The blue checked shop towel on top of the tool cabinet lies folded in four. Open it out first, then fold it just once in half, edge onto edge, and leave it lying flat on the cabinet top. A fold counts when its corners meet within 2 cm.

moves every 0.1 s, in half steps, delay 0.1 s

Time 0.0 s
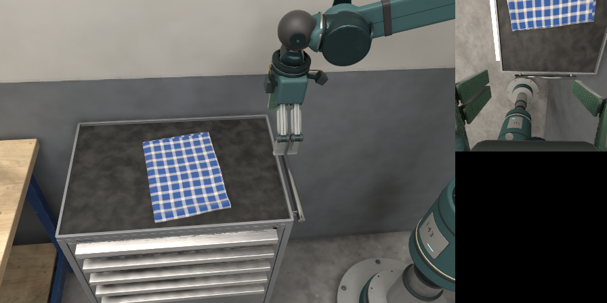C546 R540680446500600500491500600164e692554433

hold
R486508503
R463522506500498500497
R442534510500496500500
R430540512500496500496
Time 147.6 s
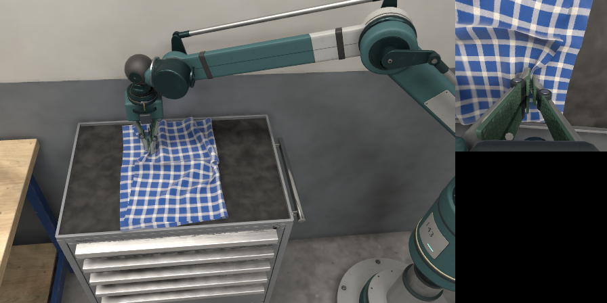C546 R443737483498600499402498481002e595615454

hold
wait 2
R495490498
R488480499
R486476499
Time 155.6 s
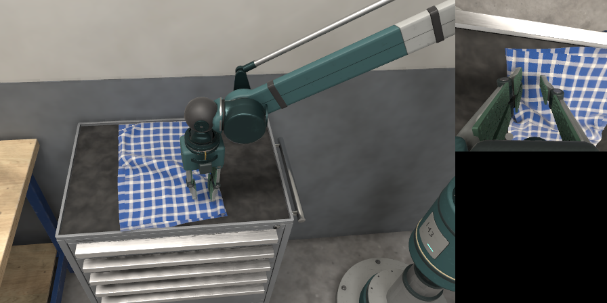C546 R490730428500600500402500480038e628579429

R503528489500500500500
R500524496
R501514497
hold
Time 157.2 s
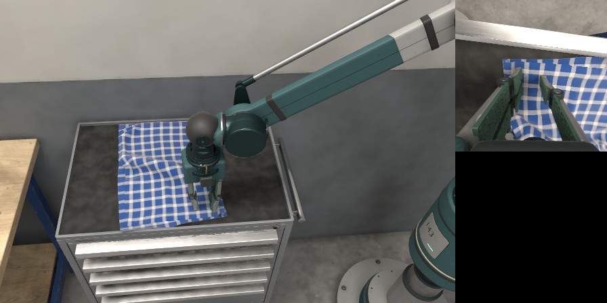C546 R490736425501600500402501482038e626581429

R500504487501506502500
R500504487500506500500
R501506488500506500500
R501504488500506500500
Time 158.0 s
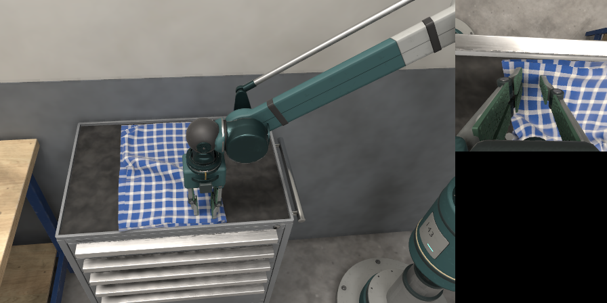C546 R491736421501600500401501489038e626581427

R498482501
R495462503
R476452501498502501500
R447456498499502503503
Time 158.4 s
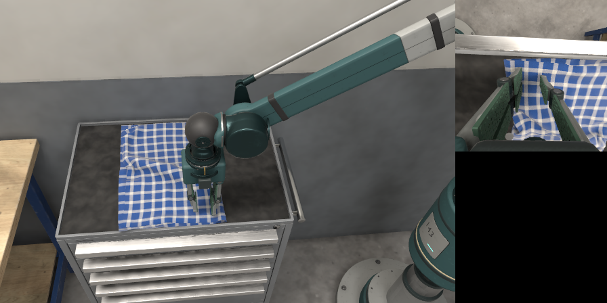C546 R488729421500600500401500489038e628579427

R416466495
R396478491501502502505
R381488493499504503500
R378490492498502505500
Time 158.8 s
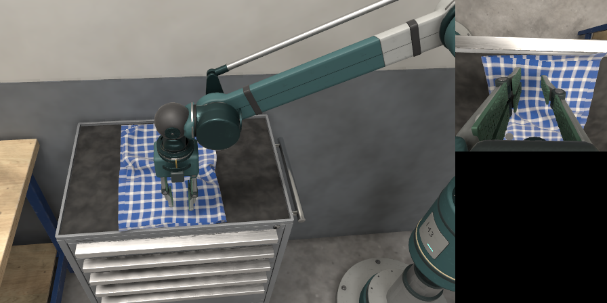C546 R470724419501600500400501490043e620586426

R384500491
R398510490
R413516494
R427518495
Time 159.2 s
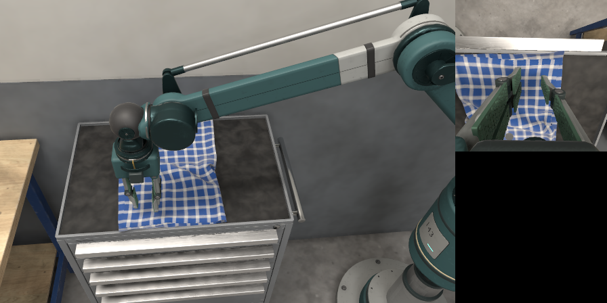C546 R445724417501600499400501491043e599606425

R444514496
R458510497
R478506498
R493504499
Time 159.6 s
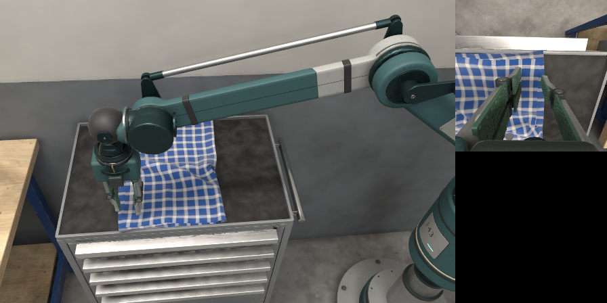C546 R435726417500600499400500491043e593615425

hold
hold
R497512499501500502500
R496524500
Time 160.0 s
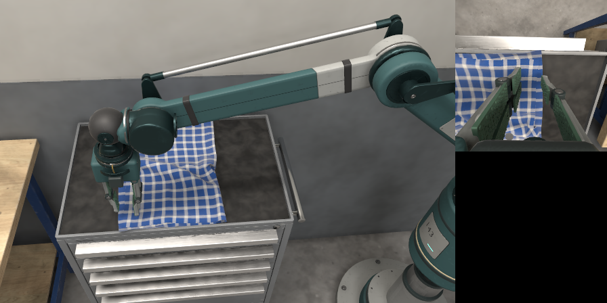C546 R435728417498600500400498491043e593614425

R497534499501500502500
R500534500
R500530500
R498522501
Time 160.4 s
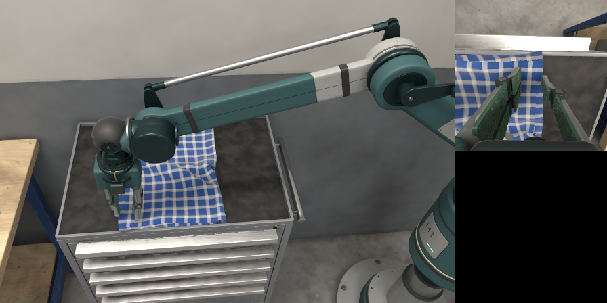C546 R435734417497600500400497491043e592616425

R500512500
hold
hold
hold
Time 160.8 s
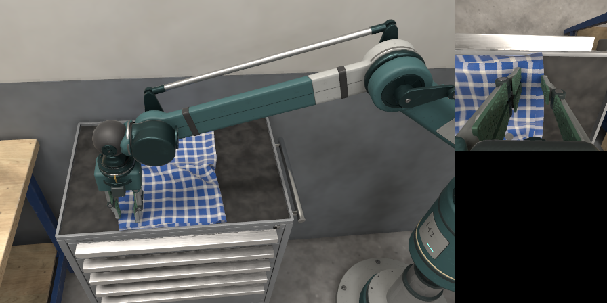C546 R435736417498600500400498491043e591617425

hold
hold
R500504500
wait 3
R500504500500500500500
hold
hold
R500504500500500500489
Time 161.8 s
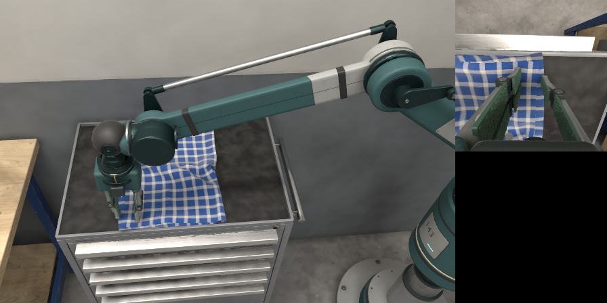C546 R435736417498600500400498491043e591617425

R500504500500500500478
R504504500
R509504500500500500470
R510502502
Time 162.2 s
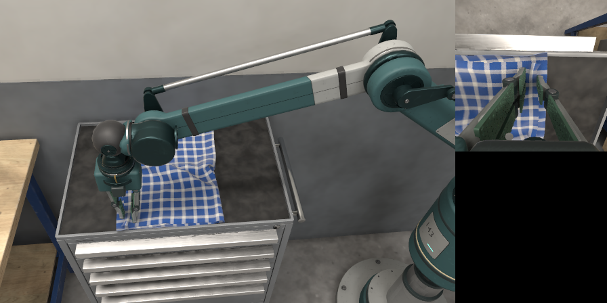C546 R436736417499600500400498491014e591617425

R512500501500500500494
R512500501500500500494
R512500501
R513500502
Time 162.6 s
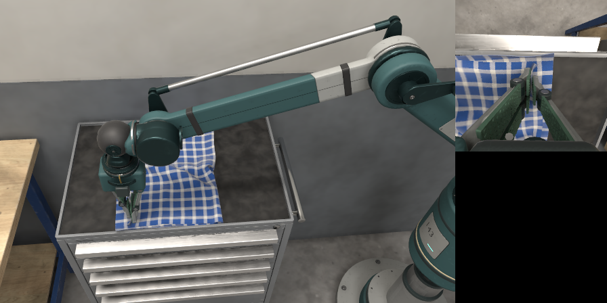C546 R438737417498600500400498491002e593615425

R513500502
R507500501
R504500500
hold
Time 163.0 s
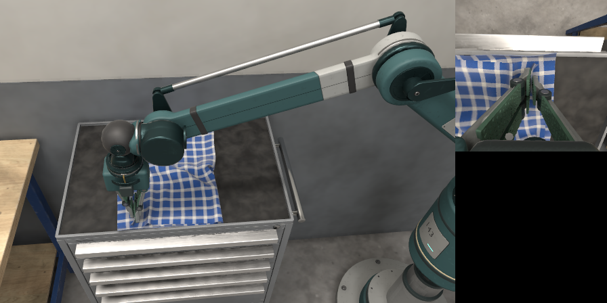C546 R440737417498600499400498491002e594612425

hold
hold
hold
R495490496
R492480493
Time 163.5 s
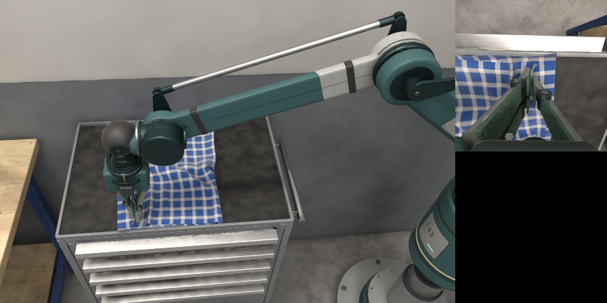C546 R440736417498600500400498491002e594612425

R489474492
R490478494
R495486494
hold
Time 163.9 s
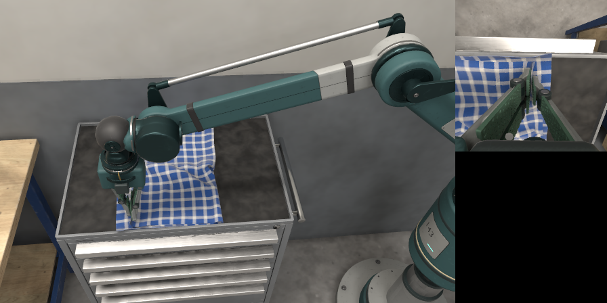C546 R438732416499600500400499491002e594613424

hold
hold
R496490493
R492482484501498502500
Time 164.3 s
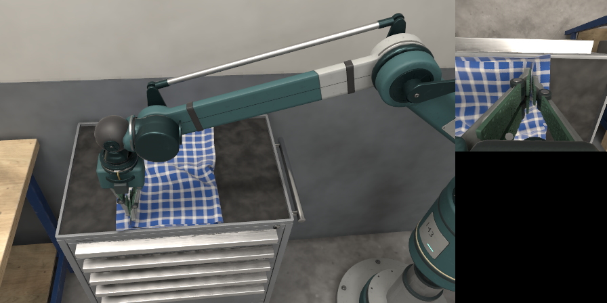C546 R438731415499600500400499491002e594613424

R489488474501492502500
R487500471501488502500
R489514479500490500500
R495520491500496500500
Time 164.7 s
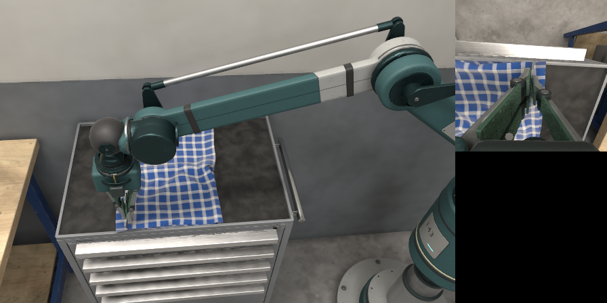C546 R436729410498600500401498485002e592615421

hold
R500504500
hold
hold
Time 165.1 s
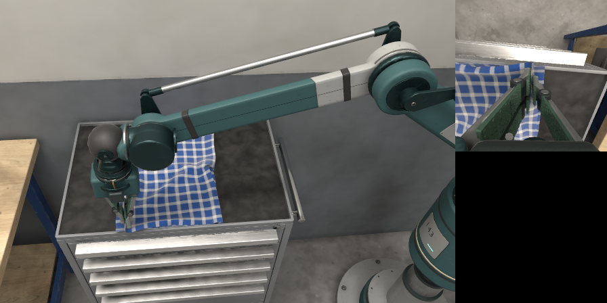C546 R435732409498600500401498484002e592616421

hold
hold
R497500499500500500516
R492500497500500500535
R485500497
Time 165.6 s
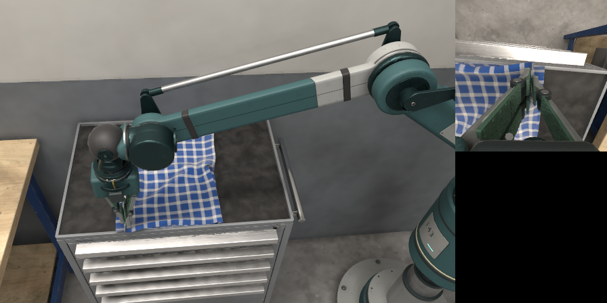C546 R435732409498600500401498484002e592616421

R483500498
R483500498
R486500499
R487496498
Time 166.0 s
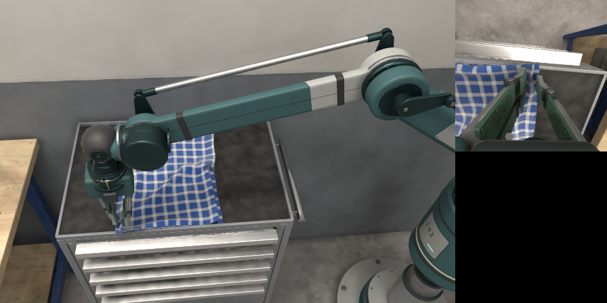C546 R432732409498600500401498484031e589620421

R490490498
R493476499
R495462503
R496448514
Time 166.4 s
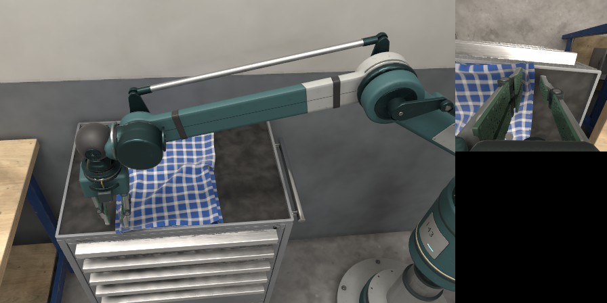C546 R429728408498600500401498484037e588622421

R494446528500504500494
R496462545500526500500
R496484561500546500488
R498496578498556501500
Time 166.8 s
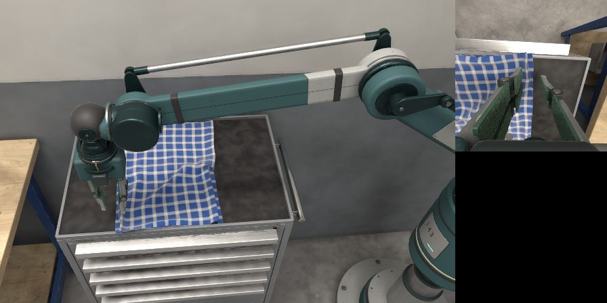C546 R428718414499600500400499492037e589621423

R497498590500558500482
R497498597500556500500
R496502595499556498495
R497502594499556498500
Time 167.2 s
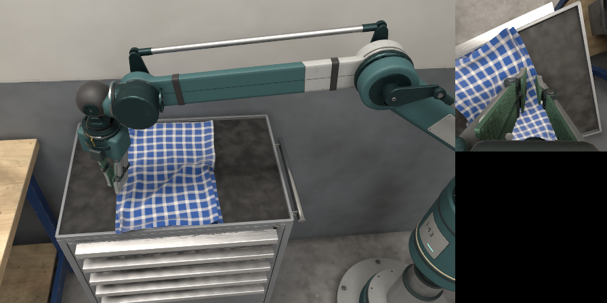C546 R427718433499600500406499535019e588621432

R495506593502554499497
R496512599505554502500
R494520605507554505500
R495520602510552506500
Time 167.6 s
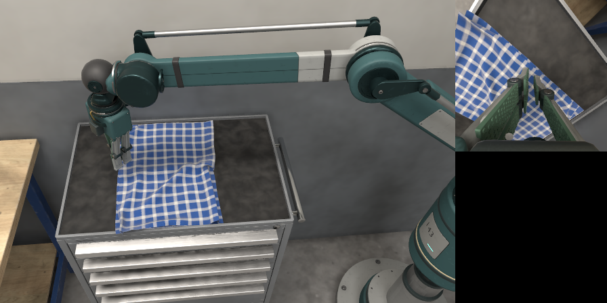C546 R426720457499600501434499575010e587625443

R496520595509548504500
R495518582509542504500
R495516573509538504497
R497514554506530503500
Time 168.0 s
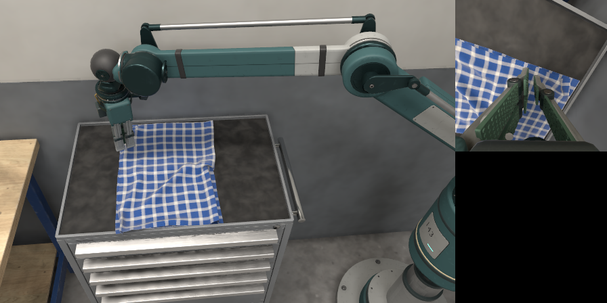C546 R425724477497600507464493593010e585628450

R497510542505520502500
R500504522504510500500
hold
hold
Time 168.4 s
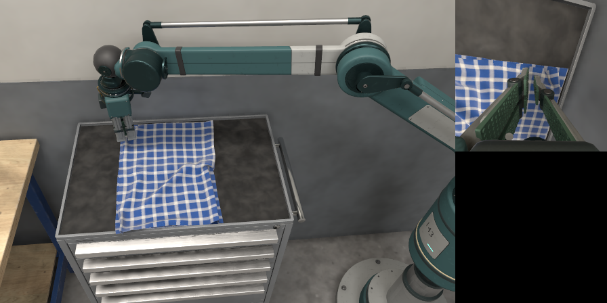C546 R425726485498600510477490597007e585630452

hold
R500500500
hold
hold
R490500516509492504500
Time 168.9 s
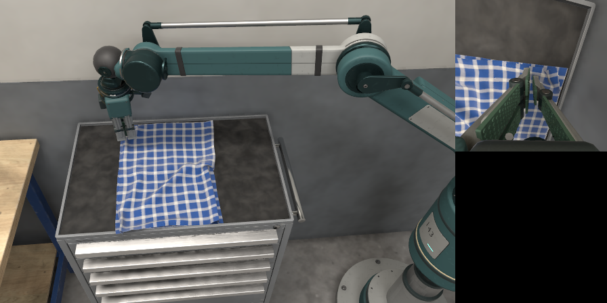C546 R425726485498599510477489597005e585630452

R481500533518482509500
R478500539521476509500
R478500539523476510500
R480502535525476509500
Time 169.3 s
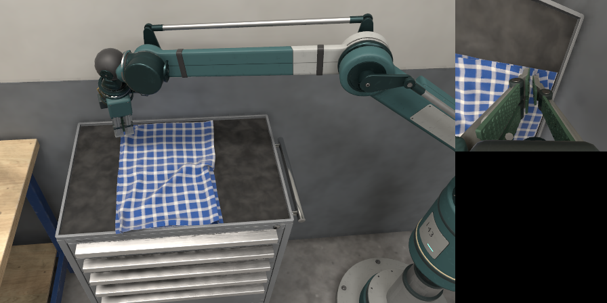C546 R422726491492598519467479592005e586628451

R484506529523476510500
R486524525515486508500
R491536521508494503500
R493538513
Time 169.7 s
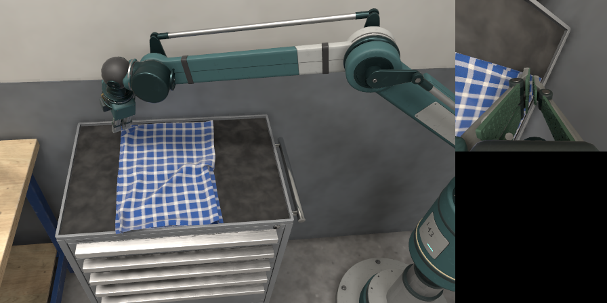C546 R418729498482593532455463582005e587626450

R498526505
R499514503
R500506500
hold
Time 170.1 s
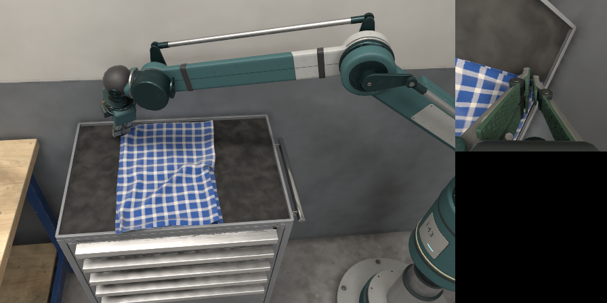C546 R417735499482593533455463581005e586628450

R500500500
hold
hold
R500502500
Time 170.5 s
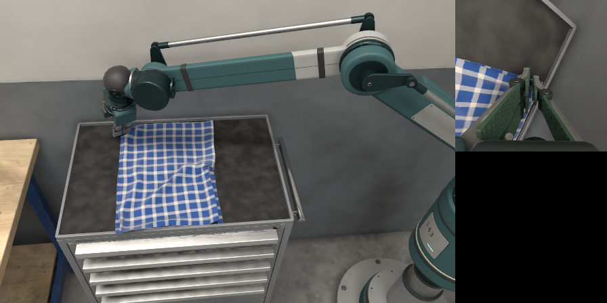C546 R417734499482593533455463581005e586627450

R500504500
R500504500
hold
hold
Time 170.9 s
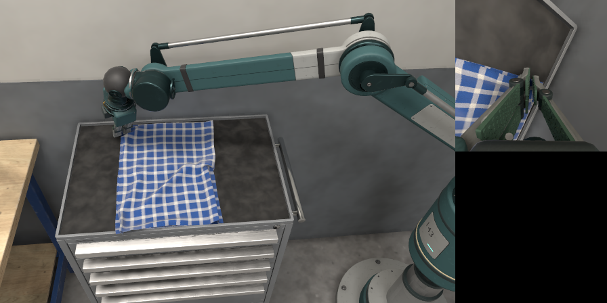C546 R417735499482593533455463581005e586628450

R500502500
hold
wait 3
R498502501
R498504501
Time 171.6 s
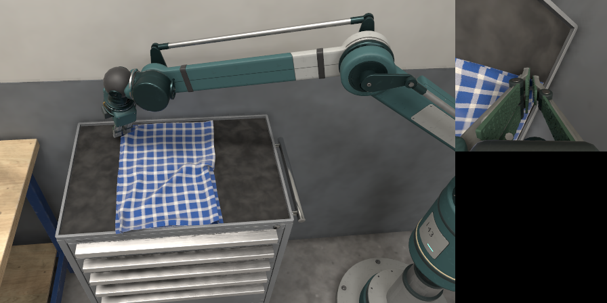C546 R417735499482593533455463581005e586628450

hold
hold
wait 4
R500502500
hold
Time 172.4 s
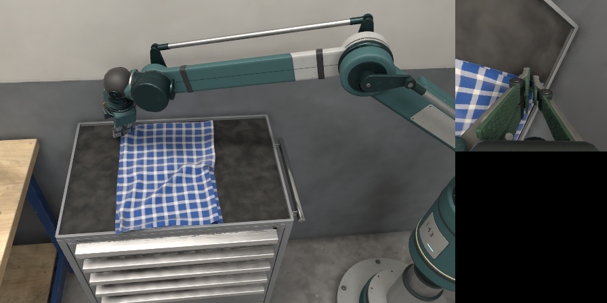C546 R417736499482593533455463581005e586628450

hold
hold
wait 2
R499502503500506500500
R498502505500510500500
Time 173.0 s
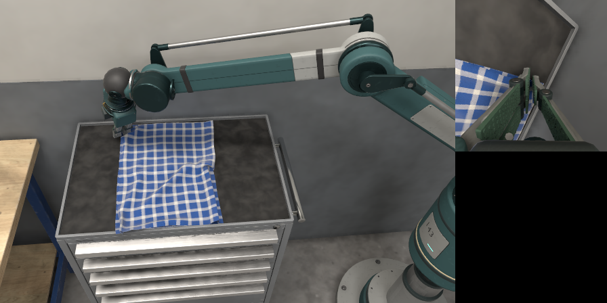C546 R417736499482593533456463582005e585629450

R496502509500512500500
R497500511500516500500
R495502512501516502500
R497502511501514502500
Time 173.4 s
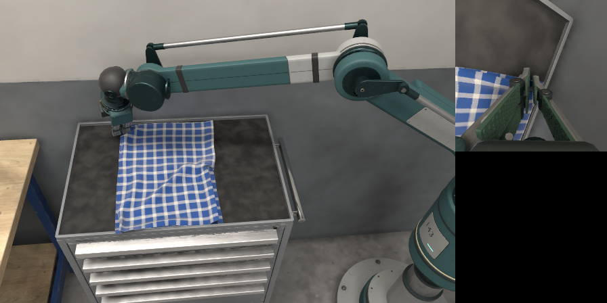C546 R416736501486593534465463586005e583633451

R497502508500510500500
hold
hold
hold
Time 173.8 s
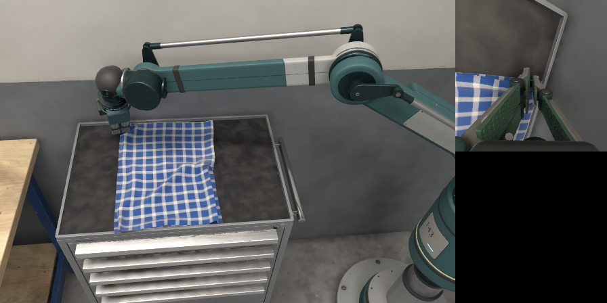C546 R416736502488593535469463588005e582636451

R499500503500502500500
R498500505500508500500
R496502509500512500500
R496500509500514500500
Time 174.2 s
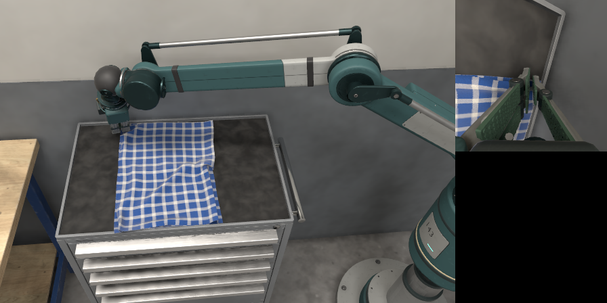C546 R416736503489593535473463589005e581637452

R497500511501514502500
R496502509501514502500
hold
R499500503502502499500
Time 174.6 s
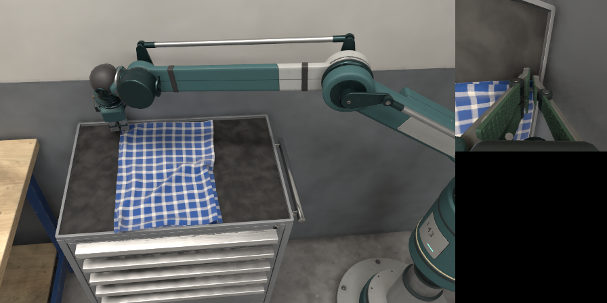C546 R415736505492593536482463591005e578643452

hold
hold
hold
hold
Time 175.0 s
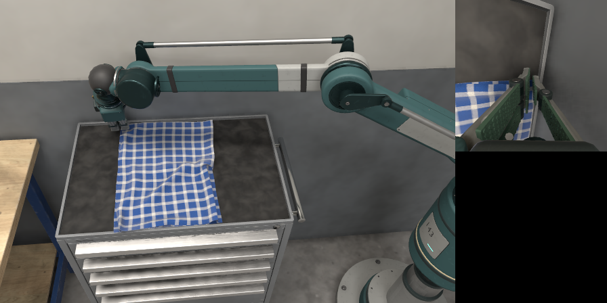C546 R415736505493593537482462591005e578643452

R498502501500504500500
R497502504500508500500
R497502506500510500500
R497500508500510500500
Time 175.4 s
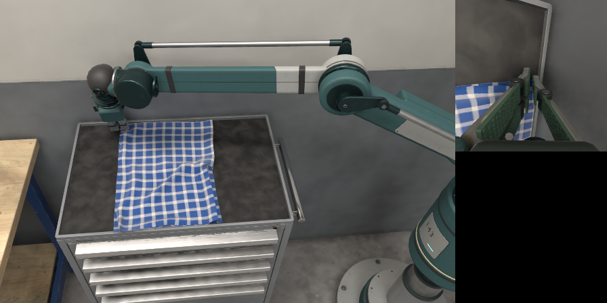C546 R414736506495593537487463592005e577647453

R496502509500510500500
R497502508500510500500
R498498505
R499496503501502502500
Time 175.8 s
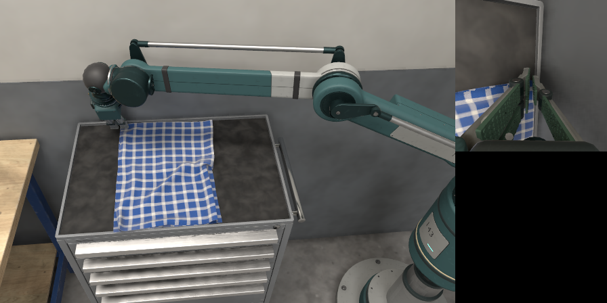C546 R414736507497593537493463593005e575653453

R500496500
hold
hold
hold
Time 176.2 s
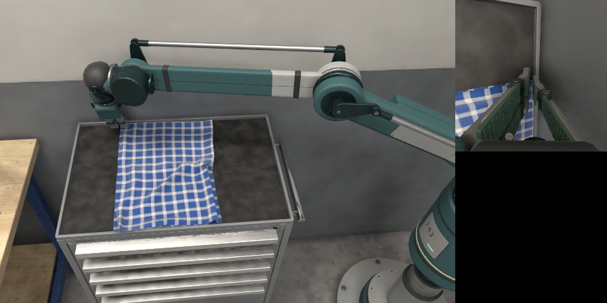C546 R414735507497593537493463593005e575652453

R499480498
R501460493
R507450478497496499500
R512454462494488497505
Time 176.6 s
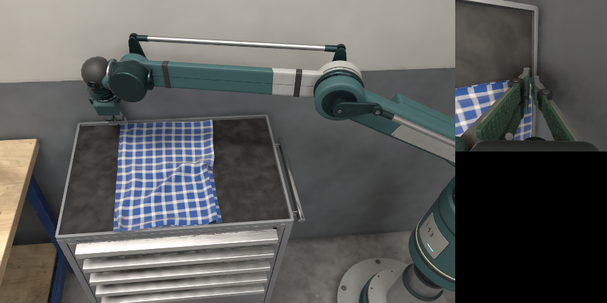C546 R414730506497593537493463593005e576651453

R522462443487472493500
R528472424479456491509
R533472413474450489500
R536474404472450485513
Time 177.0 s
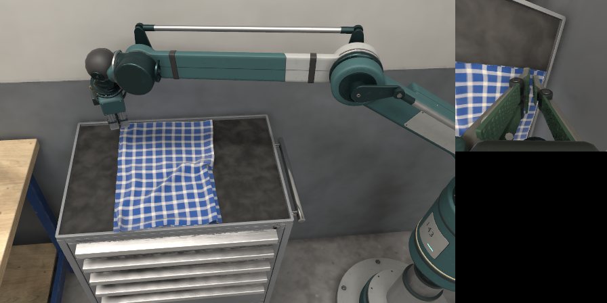C546 R420721489494597523463476590014e584631449

R536474402472450485500
R534478401472448485503
R529484405476446488500
R521494407484446490504
